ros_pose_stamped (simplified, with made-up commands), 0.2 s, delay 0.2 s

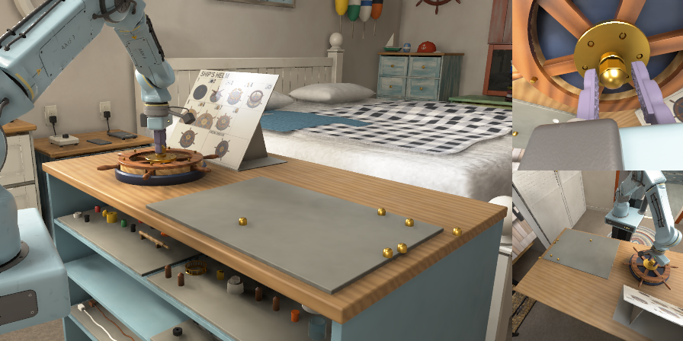R 510 400 76, 0 -1 -100, 59 81 -1, 34. Base. Camera 95 -767 332, 51 82 -25, 85 -53 1
pose: {position: {x: 0.5098, y: 0.4002, z: 0.0756}, orientation: {x: 0.309, y: 0.951, z: -0.004, w: 0.001}}
gripper: {position: 0.0339}
base: {forward: 0.0000, left: 0.0000, turn_left: 0.000}

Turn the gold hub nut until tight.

pose: {position: {x: 0.5185, y: 0.3992, z: 0.0758}, orientation: {x: 0.046, y: 0.999, z: -0.003, w: -0.001}}
base: {forward: 0.0001, left: 0.0000, turn_left: 0.000}
